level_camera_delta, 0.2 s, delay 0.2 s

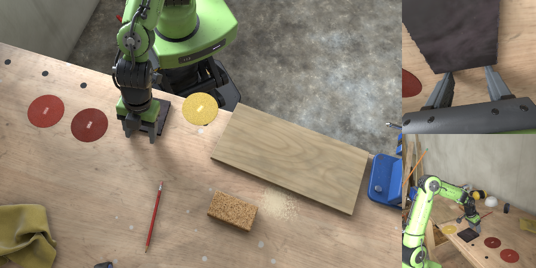R -155 903 356, -7 97 -25, 97 0 -25, 55. Camera 923, 0 93 37, 100 0 0

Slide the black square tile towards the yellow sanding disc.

R502500505
